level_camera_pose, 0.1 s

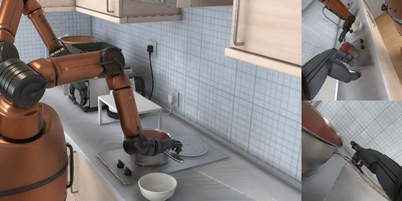R 85 702 1390, 33 87 36, 70 -48 53, 0, tips 55 80 67, 20 68 88, 4 70 93, -11 66 89. L -296 548 1570, 0 100 0, -86 0 51, 24, tips 13 -21 104, 20 -58 105, 5 -57 105, -8 -34 55. Camera 776, 0 32 95, 100 -1 0
R521675598533587536570452553000t500500500i500500500m500500500r500500500 L426637642500600500414500551024t500500500i500500500m500500500r500500500

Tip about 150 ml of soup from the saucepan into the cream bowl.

R521678598532587537571452552000i500500501 Li500499500r500500499
